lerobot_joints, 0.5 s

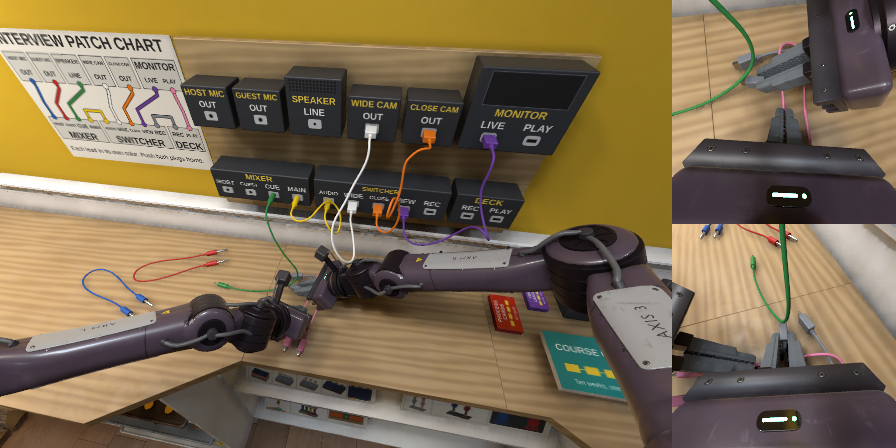R joints 76 25 -118 82 -4 1 -101, 557 67 21, 32 71 -63, 91 -41 0, 11. L joints 56 48 -93 109 -21 -41 89, 496 67 17, 56 -30 -77, -48 -88 0, 2. Torso joints 741. Base. Head -2 44. Camera 138 -3 656, 72 -3 -70, -4 -100 0
{"right_j1.pos": 76.3, "right_j2.pos": 24.5, "right_j3.pos": -118.1, "right_j4.pos": 81.8, "right_j5.pos": -4.3, "right_j6.pos": 1.2, "right_j7.pos": -101.2, "right_grip.pos": 10, "left_j1.pos": 56.2, "left_j2.pos": 47.5, "left_j3.pos": -93.4, "left_j4.pos": 109.5, "left_j5.pos": -21.1, "left_j6.pos": -40.8, "left_j7.pos": 89.3, "left_grip.pos": 2, "t1.pos": 741.4, "forward.pos": 0.0, "left.pos": 0.0, "turn_left.pos": 0.0, "pan.pos": -2.4, "tilt.pos": 44.0}

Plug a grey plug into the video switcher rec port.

{"right_j1.pos": 77.2, "right_j2.pos": 26.7, "right_j3.pos": -118.3, "right_j4.pos": 84.7, "right_j5.pos": -4.5, "right_j6.pos": 0.5, "right_j7.pos": -101.4, "right_grip.pos": 0, "left_j1.pos": 56.0, "left_j2.pos": 49.7, "left_j3.pos": -93.5, "left_j4.pos": 111.0, "left_j5.pos": -20.5, "left_j6.pos": -40.3, "left_j7.pos": 88.6, "left_grip.pos": 0, "t1.pos": 741.4, "forward.pos": 0.0, "left.pos": 0.0, "turn_left.pos": 0.0, "pan.pos": -2.4, "tilt.pos": 44.0}
